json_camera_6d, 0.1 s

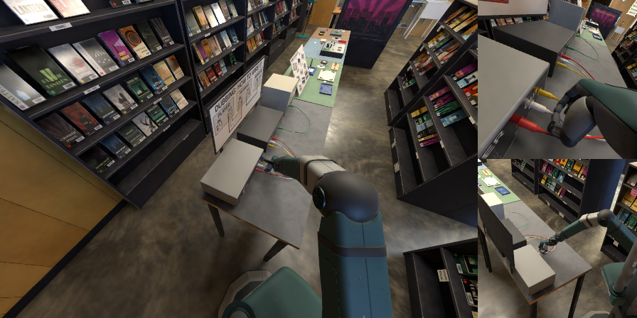R 152 52 876, -39 50 78, 50 -59 63, 0, tips 18 37 106, 19 51 107, 6 44 70. Base. Head 57 51. Camera 750, 0 -62 -78
{"arm": {"position": [0.152, 0.052, 0.876], "rotation": [-0.771, -0.636, 0.020, 0.504, -0.590, 0.631], "gripper": 0.000, "thumb": [0.018, 0.037, 0.106], "index": [0.019, 0.051, 0.107], "middle": [0.006, 0.044, 0.070]}, "base": [0.000, 0.000, 0.000], "head": [0.998, 0.899]}

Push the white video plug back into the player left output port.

{"arm": {"position": [0.152, 0.052, 0.876], "rotation": [-0.771, -0.636, 0.020, 0.503, -0.590, 0.631], "gripper": 0.004, "thumb": [0.018, 0.032, 0.106], "index": [0.018, 0.062, 0.107], "middle": [0.006, 0.044, 0.071]}, "base": [0.000, 0.000, 0.000], "head": [0.998, 0.899]}
